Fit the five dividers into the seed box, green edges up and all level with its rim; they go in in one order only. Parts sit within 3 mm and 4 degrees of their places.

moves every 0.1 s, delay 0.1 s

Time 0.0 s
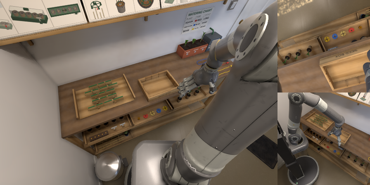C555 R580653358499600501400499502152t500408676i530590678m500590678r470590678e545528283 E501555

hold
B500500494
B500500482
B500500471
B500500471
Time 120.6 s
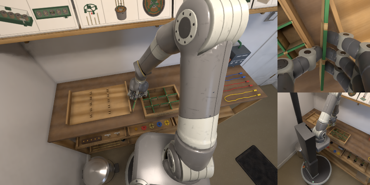C558 R498689361488599503402487517000t500487676i530510678m500510678r470510678e533539310 E505558

R532500504500486500500e519500501
R534500506500487500500
R536500506500487500500
R538501506500488500500
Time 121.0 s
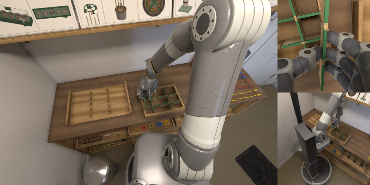C558 R511689363487599501401487498000t500487676i530510678m500510678r470510678e543539310 E505558

R538501506500490500500
R535502505500492499500
R530504504500494499500t500520490r500488495
R524506503500495500500
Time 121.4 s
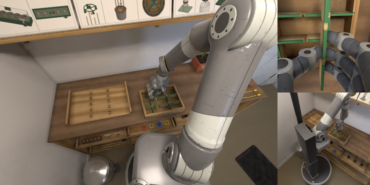C558 R527690365487599499402487483000t500487676i530510678m500510678r470510678e552541311 E505558

R515510502
R507513500500499499500
R502512499
R501508500
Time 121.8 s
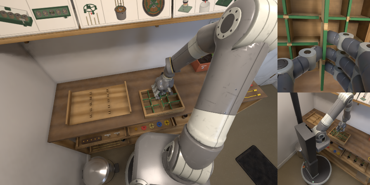C558 R533695366487599498403487479000t500487676i530510678m500510678r470510678e554543315 E505558

R501504500
hold
hold
hold
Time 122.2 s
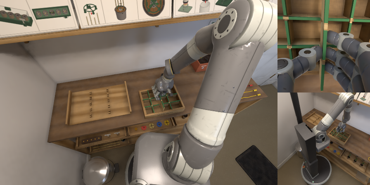C558 R533696366488599498403488479000t500487676i530510678m500510678r470510678e554544315 E505558

hold
R500500499
R499501499
R499501499
R499502499
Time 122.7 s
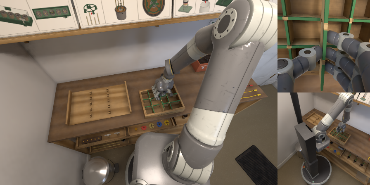C558 R533697366488599498403488479000t500487676i530510678m500510678r470510678e554544316 E505558

R500502500
R500502500
R500502500
hold
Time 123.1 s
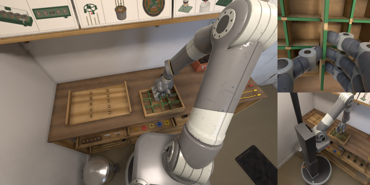C558 R533698366488599498403488479000t500487676i530510678m500510678r470510678e554545316 E505558

hold
R500500499
hold
hold
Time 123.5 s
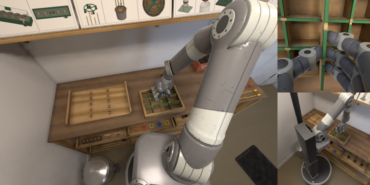C558 R533698365488599498403488479000t500487676i530510678m500510678r470510678e554545316 E505558

hold
R501501501
hold
R500502500
R500502500501500500500
R500502500
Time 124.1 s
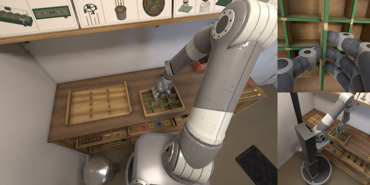C558 R533699366488599499403488479000t500487676i530510678m500510678r470510678e554545317 E505558

R500502500
R500502500
R500502500
hold
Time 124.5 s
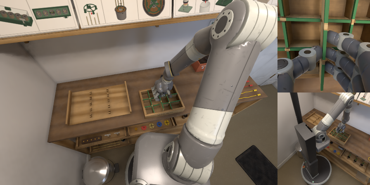C558 R533700366488599499403488479000t500487676i530510678m500510678r470510678e554546318 E505558

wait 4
R500500500
hold
R500501500
R499502501
R499503501
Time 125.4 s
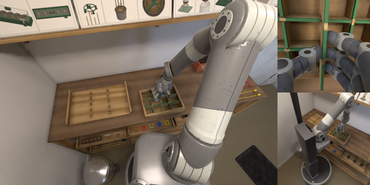C558 R533700366488599499403488479000t500487676i530510678m500510678r470510678e554546318 E505558

R500503500
R500503500
R500503500
R499503501
